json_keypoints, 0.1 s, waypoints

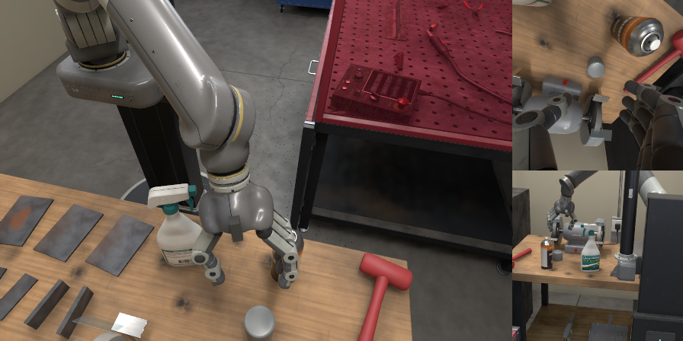R 532 546 219, 27 22 -94, -35 93 11, 88, tips 0 -56 176, 30 55 178, 0 55 178, -30 55 178. Camera 763 616 744, -64 -16 -75, -24 97 0
{"arm": {"points": [499.0, 520.0, 331.2, 550.6, 495.6, 212.6, 513.0, 596.2, 224.8], "thumb": [0.0, -56.4, 175.9], "index": [30.3, 54.6, 177.8], "middle": [0.0, 54.9, 178.2], "ring": [-30.3, 54.6, 178.4]}}

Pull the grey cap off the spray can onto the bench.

{"arm": {"points": [469.9, 496.9, 373.7, 520.9, 471.4, 255.1, 484.0, 572.2, 266.7], "thumb": [0.0, -56.2, 175.9], "index": [30.3, 55.3, 177.6], "ring": [-30.3, 55.7, 178.0]}}
